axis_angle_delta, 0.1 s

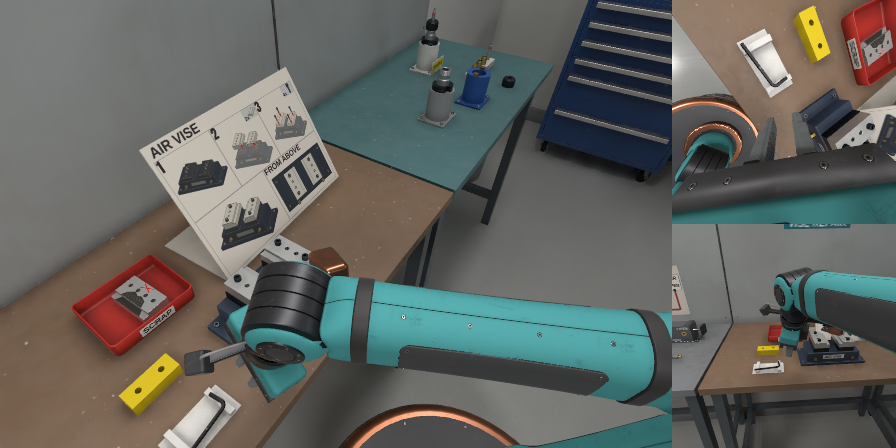R 377 25 969, 39 -7 -92, 79 -50 37, 23. Camera 165 256 1525, 25 -69 -68, -94 -34 0

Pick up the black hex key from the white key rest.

position: 1.3 4.6 -2.0; rotation: -0.41 -0.23 0.88 15.3; gripper: 1.7
